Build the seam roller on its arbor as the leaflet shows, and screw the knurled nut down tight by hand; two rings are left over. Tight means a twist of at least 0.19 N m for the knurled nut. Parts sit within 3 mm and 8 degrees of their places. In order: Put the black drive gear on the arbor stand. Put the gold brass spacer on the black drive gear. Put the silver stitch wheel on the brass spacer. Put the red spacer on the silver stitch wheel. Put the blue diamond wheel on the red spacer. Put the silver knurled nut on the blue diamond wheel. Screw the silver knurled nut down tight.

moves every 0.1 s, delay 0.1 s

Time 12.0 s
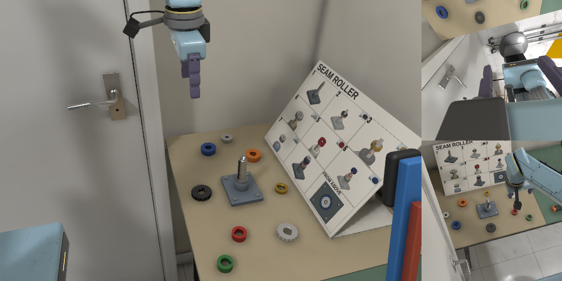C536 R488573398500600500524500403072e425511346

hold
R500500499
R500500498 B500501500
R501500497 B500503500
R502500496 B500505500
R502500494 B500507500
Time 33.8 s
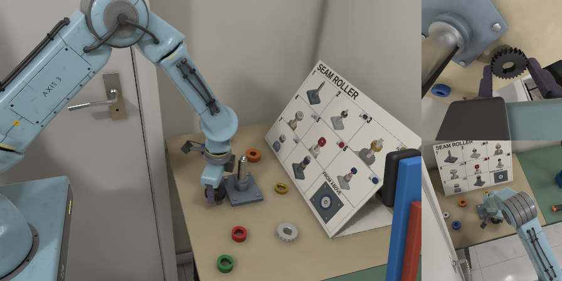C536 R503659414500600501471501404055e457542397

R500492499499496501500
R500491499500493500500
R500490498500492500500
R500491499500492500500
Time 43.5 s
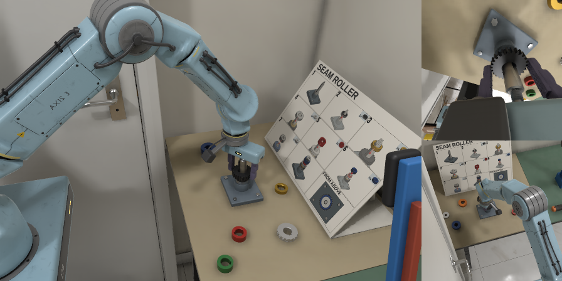C536 R514652421500600500583500444055e465545388

hold
R500500500500500500514
R500500500500500500503
R500500500500500500507
hold
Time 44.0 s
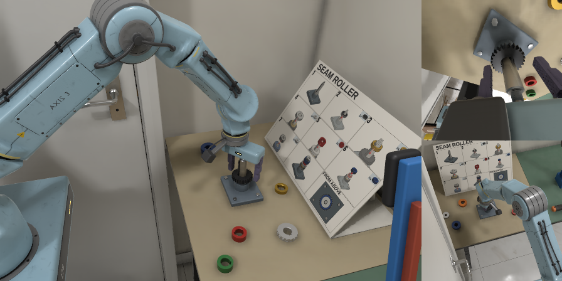C536 R514652421500600500583500444062e465545388

R499499501
R498499502
R498499502
hold
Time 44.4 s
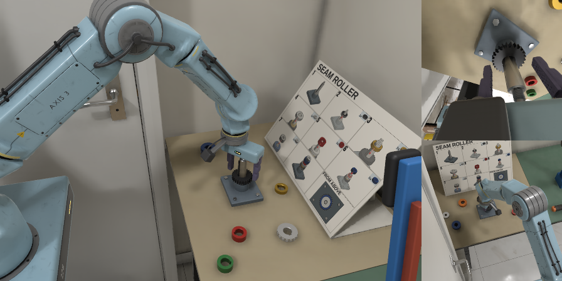C536 R514651422500600500583500444064e465544388

hold
R500497500
R500495500
R500492500
R500490500
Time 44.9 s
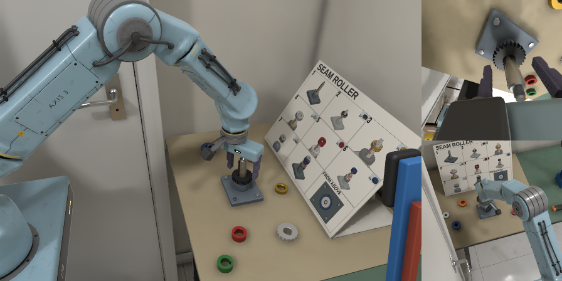C536 R514650421500600500583500444064e464543388

R499487499
R499485499
R500484499
R500484500
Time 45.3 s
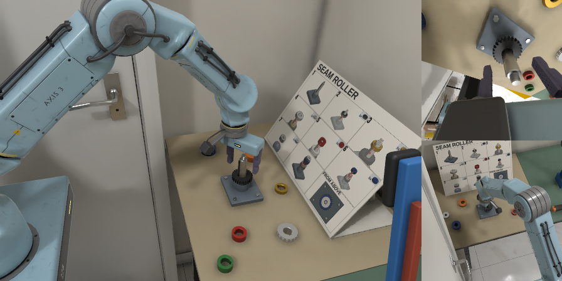C536 R513644421500600500583500444064e461540386

R501484501
R502483501500501500500
R504484501500506500500
R505486501500512500500
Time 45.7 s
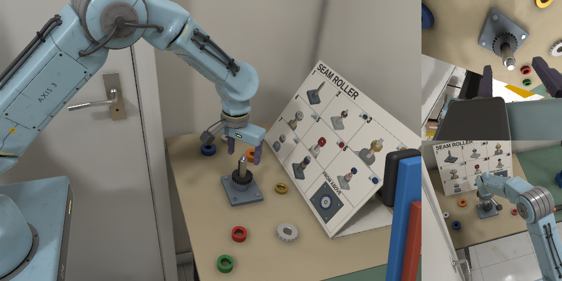C536 R514636421500600500582500442064e459537385

R507490501500515500500
R509493500500517500500
R512497500500518500500
R515498500500518500500
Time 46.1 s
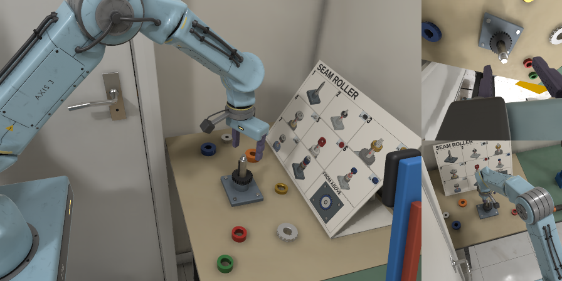C536 R517633422500600500568500427064e458537386

R517499500500517500500
R518500500500517500500
R517500501500518500500
R516501502500518500500
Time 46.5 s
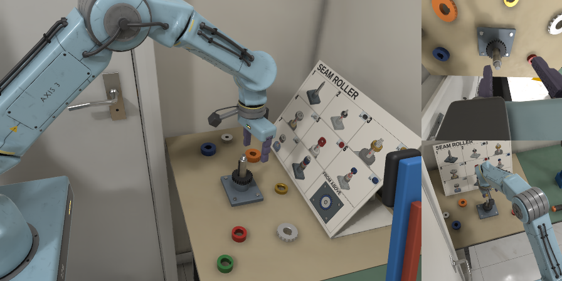C536 R524632422500600500546500411064e461541389

R516501501500518500500
R516502500500518500500
R517503499500518500500
R517504499500518500500
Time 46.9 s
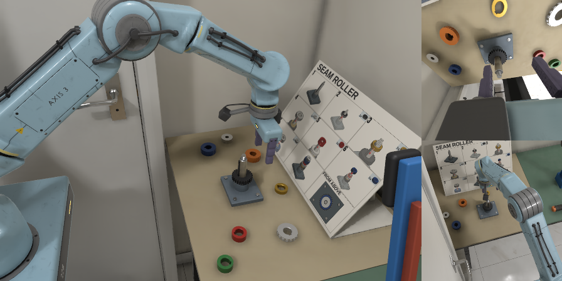C536 R532632422500600500516500401064e465548392

R517506498500518500500
R515507498500517500496
R515508499500518500500
R515508500500518499495
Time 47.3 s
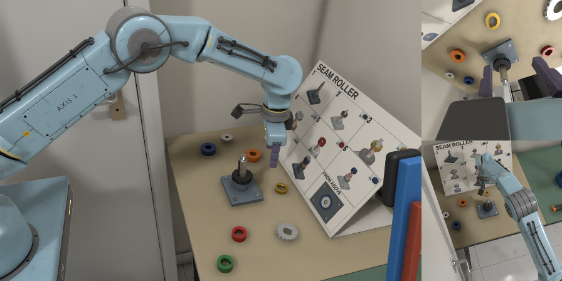C536 R539635421499600500489500401060e469555394

R512508500500517500500
R510508500500518500497
R510510500500518500500
R510512501500517500497
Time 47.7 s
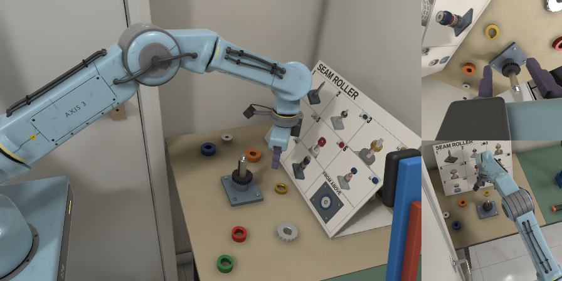C536 R544639421500600500462499407054e472562396

R510514500500518500500
R509515500500517499500
R508515501500513499500
R506515501500508500500
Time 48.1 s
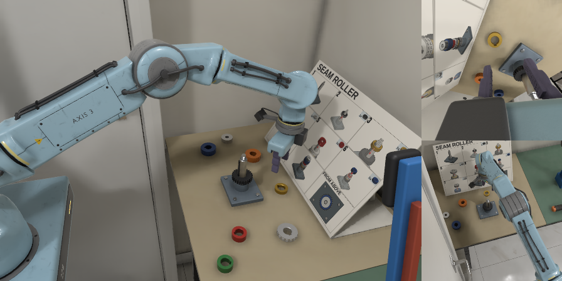C536 R548645422500600500440500420051e475570397

R505515500501504500500
R504515500501501500497
R503515500500500500500
R502516500
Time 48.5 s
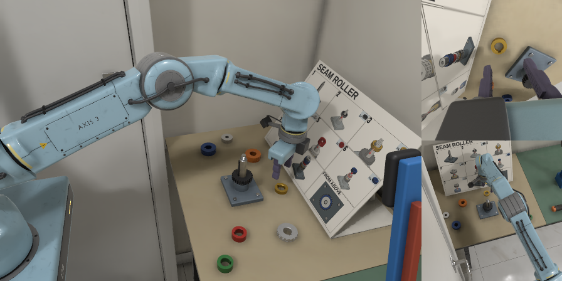C536 R550652422500600500436500423048e477576397

R501515500
R500516500
R500514500
R500512500
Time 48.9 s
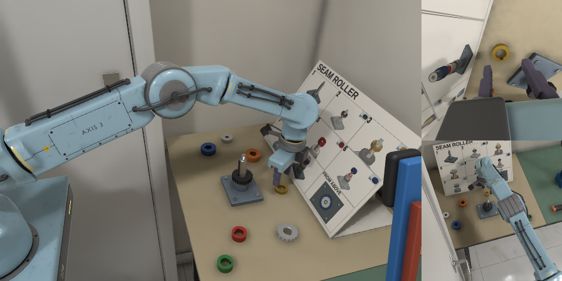C536 R551658422500600500436500423048e478580398

R500509501
R500506501
R500503500
hold
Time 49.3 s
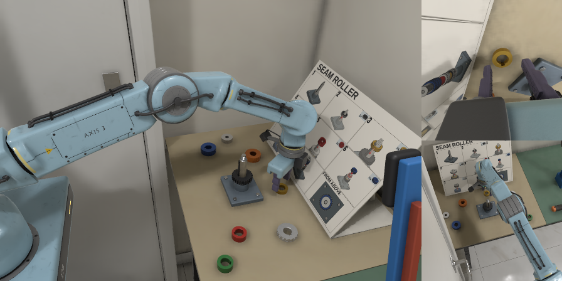C536 R551662422500600500436500423048e479582398

hold
hold
R500501500
R500503500
R500505500
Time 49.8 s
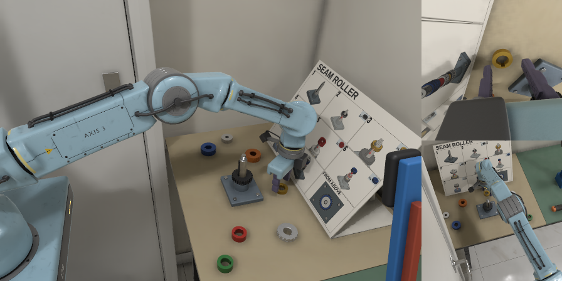C536 R551663422500600500436500423048e479582398

R501505500
R501505499
R500506499
R500506499
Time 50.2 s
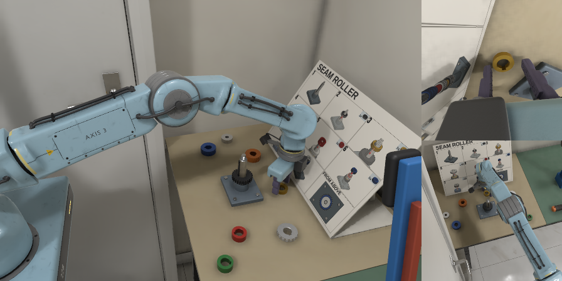C536 R551665422500600500436500423048e479584398

R500506500
R500504500
R500503501
hold
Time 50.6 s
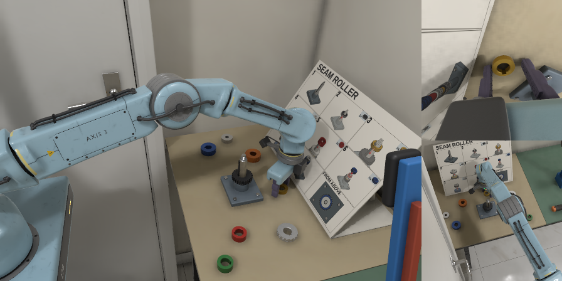C536 R551667422500600500436500423048e479585398

hold
R500500499500500500460
R500500499500500500460
R500500500500500500460
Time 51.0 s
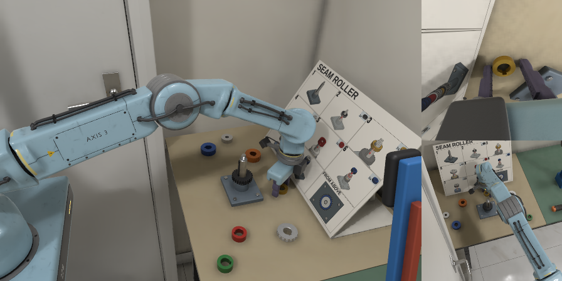C536 R551667421500600500436500423034e479585398

R500500501500500500465
hold
hold
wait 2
R499498500
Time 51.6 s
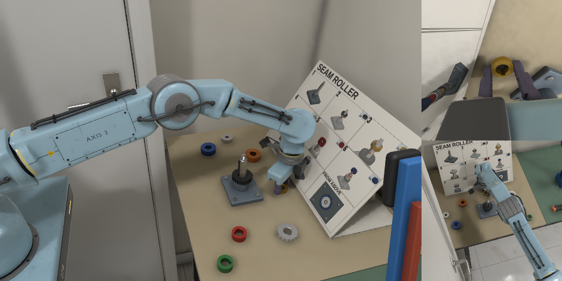C536 R551667422500600500436500423034e479586398

R499497500
R500495500
R500494500
R500491500
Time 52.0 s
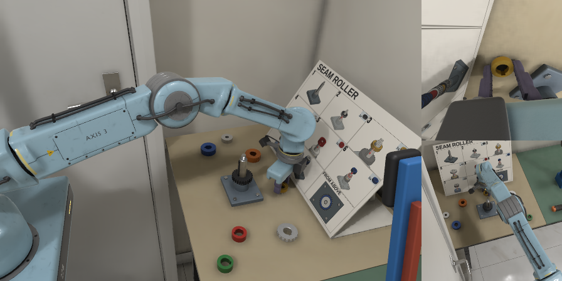C536 R551665422500600500436500423034e479584398

R500489499
R500488499
R500488499
R500488500
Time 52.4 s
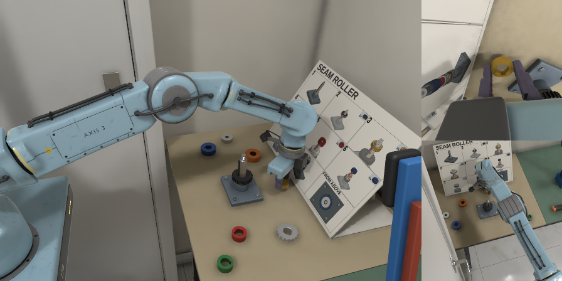C536 R551661421500600500436500423034e479581398

R500489500
R499489500
R498489500
R499489500
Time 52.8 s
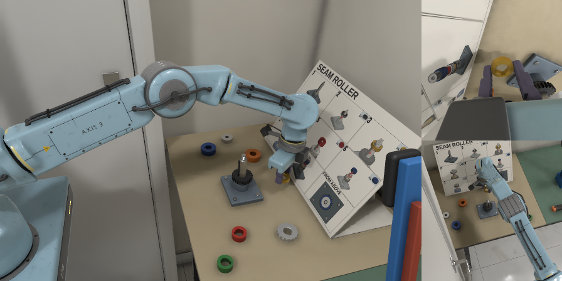C536 R551656421500600500436500423034e478577397

R499489500500499500500
R499489500500497500500
R499488500500494500500
R498488500500493500500
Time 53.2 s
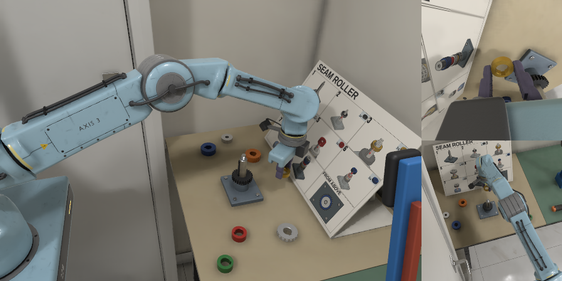C536 R550651421500600500439500421034e477574397

R497489500500493500500
R496490501500493500500
R495489501500493500500
R495489500500493500500
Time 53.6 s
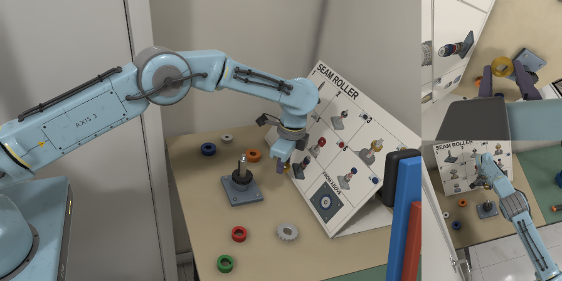C536 R549647422500600500447500415034e476571397

R495489500500493500500
R496490500500492500500
R496491500499493500500
R496491500499493500500
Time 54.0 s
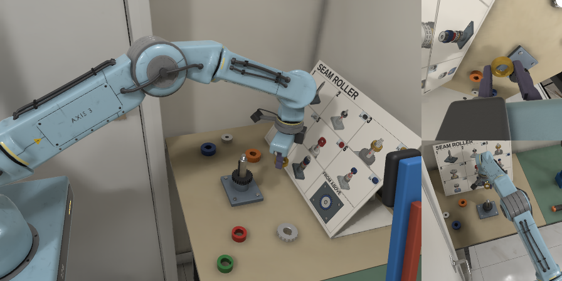C536 R547642421500600500458500409034e473565396

R495492501500493500500
R495493501500493500500
R494492500500493500500
R493492500500493500500
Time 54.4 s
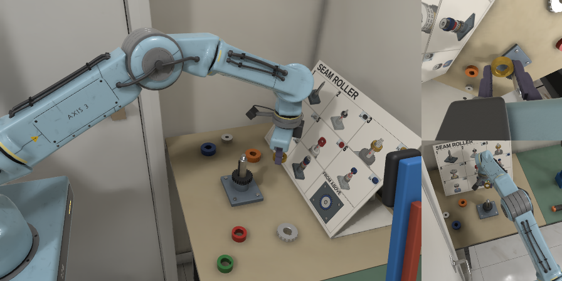C536 R545639422500600500467500406034e472562396

R492492500500492500500
R491493500500493500500
R489493500500493500500
R489492499500493500500
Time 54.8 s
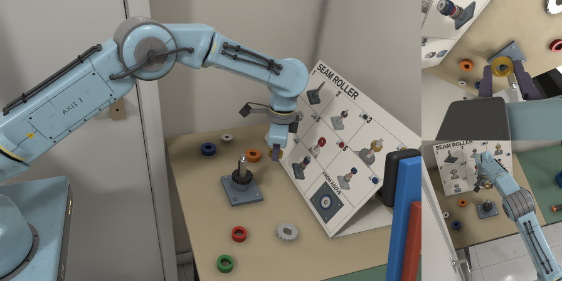C536 R540635422500600500479500402034e469555395

R489493500500493500500
R489495500500493500500
R489497500500493501500
R490498499500493501500
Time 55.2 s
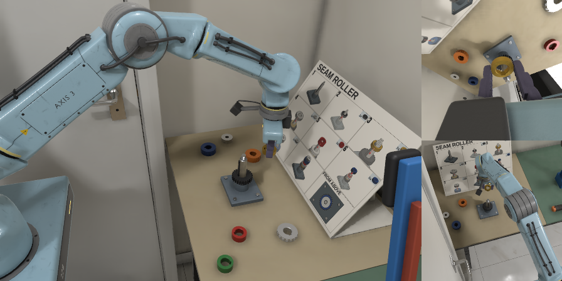C536 R535633422500600500490500401034e466550394

R490499499500493500500
R489499500500493500500
R489499501500493500500
R490499501500493500500
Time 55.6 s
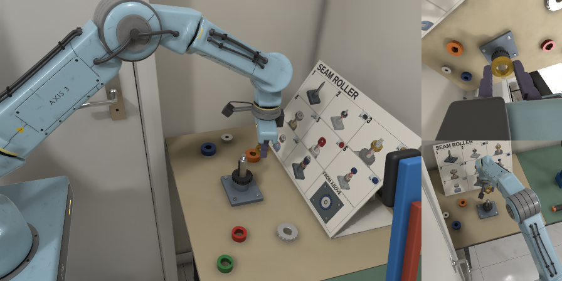C536 R531632422500600500501500400034e463546393

R490499500499493500500
R490500500499493500500
R490500500500493500500
R490500499500493500500
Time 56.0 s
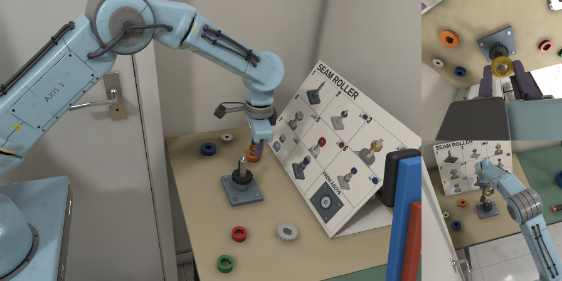C536 R526632422500600500512500401034e461543392

R490500499500493500500
R489500500500493500500
R489501500500494500500
R491501500
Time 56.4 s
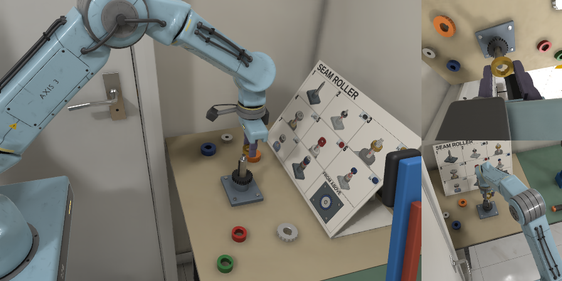C536 R522633422500600500522500402034e459539391

R493501500500499500500
R495501500
R496501501
hold
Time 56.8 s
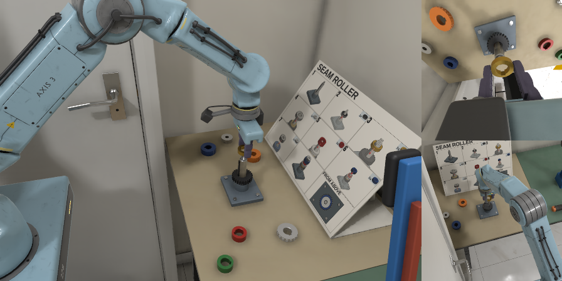C536 R519633422500600500522500403034e457538391

R499500500
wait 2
R500501500
R500502500
R500504500
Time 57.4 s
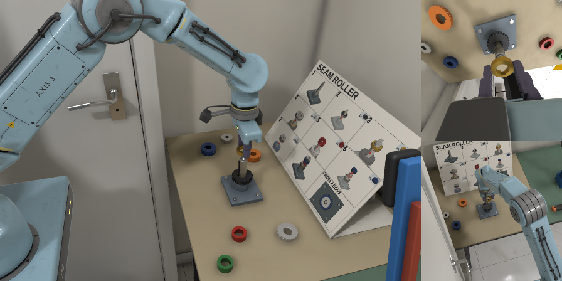C536 R519634422500600500522500403034e458538391

R500505500
R500505500500499500500
R500505500
R500505500
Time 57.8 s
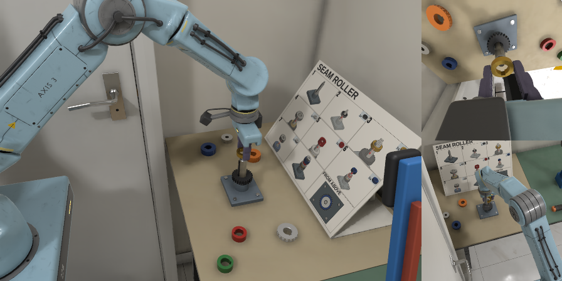C536 R519636422500600500523500403034e458539391

R501504501
R500503501
R500503500500499500500
R500503500
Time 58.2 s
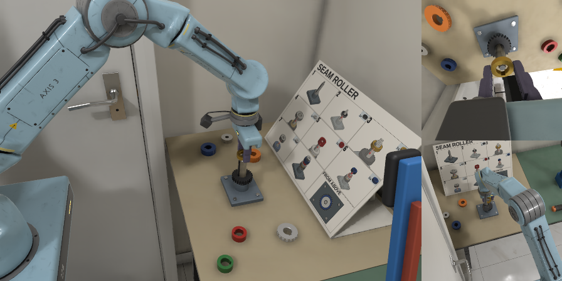C536 R519638422500600500523500403034e459540392

R500503500
R500503500
R500503499
R500502499
